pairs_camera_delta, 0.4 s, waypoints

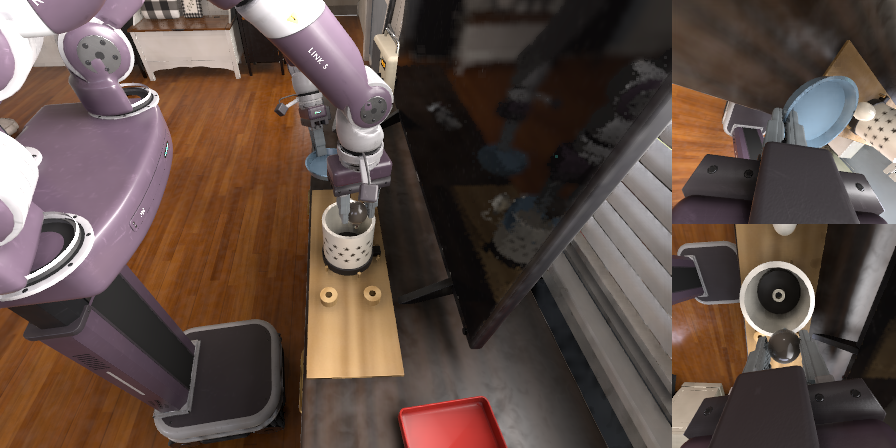R 38 -23 600, 1 65 76, 96 -21 17, 39. L -45 -206 916, 18 89 42, 37 33 -87, 7. Base. Camera 1540, -1 -67 -74

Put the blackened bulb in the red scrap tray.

R: position x=+59 y=+122 z=-66 rotation rx=+6.9 ry=+11.8 rz=+12.3 grip=-3 | L: position x=+1 y=+0 z=-1 rotation rx=-0.1 ry=+0.0 rz=+0.0 grip=-2
